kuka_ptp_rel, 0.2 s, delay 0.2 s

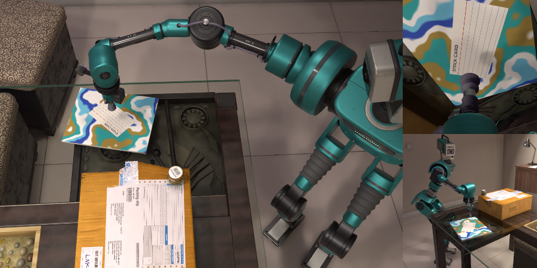R joints -26 106 32 45 -65 77 -149, 408 -614 79, 1 0 -100, -93 -38 0, 40. Torso joints 328. Camera 846 44 1158, -43 -32 -85, -65 76 4

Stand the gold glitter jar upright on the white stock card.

PTP_REL {A1 6.99, A2 0.34, A3 0.06, A4 7.83, A5 -3.23, A6 4.35, A7 7.97}
